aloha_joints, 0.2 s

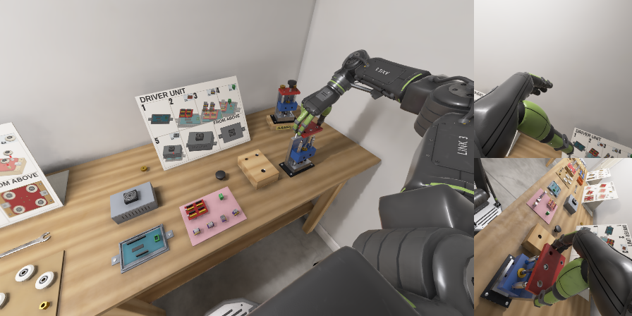R joints 114 71 -124 55 -38 92 68, 440 -518 200, 14 3 -99, 1 100 3, 85, tips 15 -5 125, 24 94 126, 7 95 126, -10 43 56, -22 42 51. L joints 104 56 -33 127 66 -93 106, 398 191 608, 65 -64 -41, -76 -54 -37, 96, tips 15 12 123, 21 -106 124, 4 -106 125, -13 -107 122, -28 -104 102. Torso joints 472. Base. Head -29 45. Camera 94 -41 583, 62 -34 -71, -48 -88 0
[1.818, 0.981, -0.584, 2.208, 1.155, -1.628, 1.845, 1.00, 0.015, 0.012, 0.123, 0.021, -0.106, 0.124, 0.004, -0.106, 0.125, -0.013, -0.107, 0.122, -0.028, -0.104, 0.102, 1.998, 1.233, -2.166, 0.952, -0.670, 1.608, 1.190, 0.89, 0.015, -0.005, 0.125, 0.024, 0.094, 0.126, 0.007, 0.095, 0.126, -0.010, 0.043, 0.056, -0.022, 0.042, 0.051, 0.472, 0.000, 0.000, 0.000, -0.500, 0.787]

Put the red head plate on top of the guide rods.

[1.818, 0.981, -0.584, 2.208, 1.155, -1.628, 1.845, 1.00, 0.015, 0.012, 0.123, 0.021, -0.106, 0.124, 0.004, -0.106, 0.125, -0.013, -0.107, 0.122, -0.028, -0.104, 0.102, 1.977, 1.232, -2.165, 0.947, -0.663, 1.595, 1.176, 0.73, 0.015, 0.019, 0.127, 0.023, 0.080, 0.128, 0.006, 0.085, 0.126, -0.010, 0.043, 0.056, -0.021, 0.042, 0.051, 0.472, 0.000, 0.000, 0.000, -0.500, 0.787]
